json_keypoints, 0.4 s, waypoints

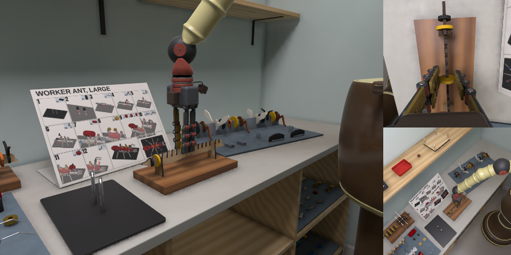R 333 572 97, 0 0 -100, 94 35 0, 34. Base. Camera -431 849 338, 90 -36 -23, -37 -93 0
{"arm": {"points": [333.6, 571.9, 217.2, 307.9, 563.0, 97.3, 358.3, 581.9, 97.2]}, "base": [0.0, 0.0, 0.000]}

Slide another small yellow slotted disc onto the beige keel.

{"arm": {"points": [333.0, 571.4, 211.0, 309.2, 563.3, 91.0, 355.9, 580.8, 90.9]}, "base": [0.0, 0.1, 0.000]}
